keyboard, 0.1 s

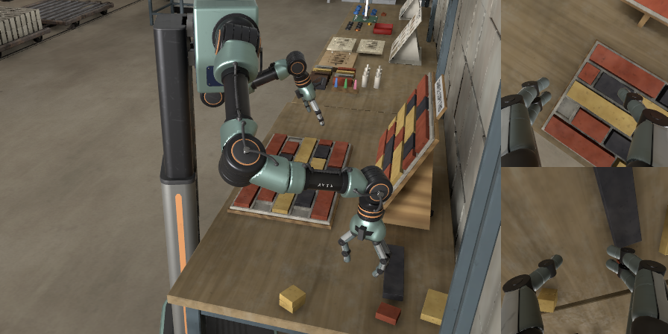R 290 855 1057, -1 100 1, 83 1 -55, 65, tips 0 -42 145, 12 41 146, -12 41 146. L 255 781 1853, 38 91 17, 23 8 -97, 102, tips 0 60 146, 12 -59 147, -12 -59 147. Base. Camera 1791, 0 48 88, 100 0 0

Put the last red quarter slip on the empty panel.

R> d10 r1 s21
